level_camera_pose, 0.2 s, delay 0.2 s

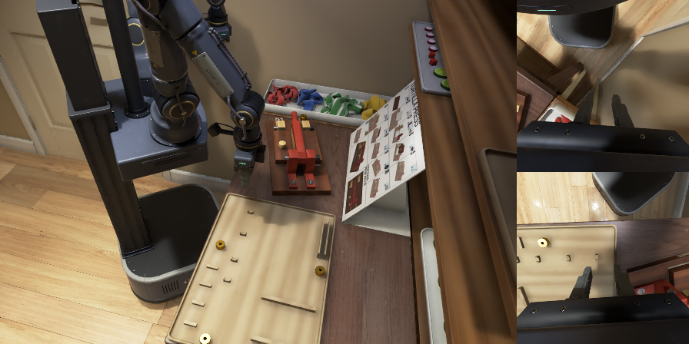R -6 707 700, 1 100 1, 19 -1 98, 36. L -125 663 1303, 0 100 0, -40 0 92, 30. Base. Camera 1601, 2 70 71, 100 -3 0
R499677425501600501519499598036 L469666576500600500460500592030 B500500500

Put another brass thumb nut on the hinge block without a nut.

R492681410500600500494500600036
